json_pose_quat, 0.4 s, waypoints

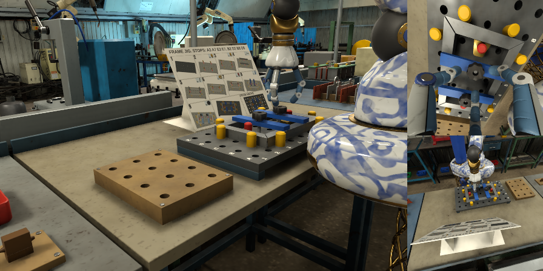R 224 -286 123, 1 -1 -100, -51 86 -1, 59, tips 0 -37 146, 33 18 146, -32 19 146. Base. Camera 432 638 298, 2 -96 -29, -100 -1 -2
{"arm": {"position": [0.224, -0.286, 0.123], "rotation": [0.001, -0.266, 0.964, -0.004], "gripper": 0.059, "thumb": [0.000, -0.037, 0.146], "index": [0.033, 0.018, 0.146], "middle": [-0.032, 0.019, 0.146]}, "base": [0.000, 0.000, 0.000]}

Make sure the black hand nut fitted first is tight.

{"arm": {"position": [0.266, -0.243, 0.129], "rotation": [0.002, -0.478, 0.879, -0.001]}}
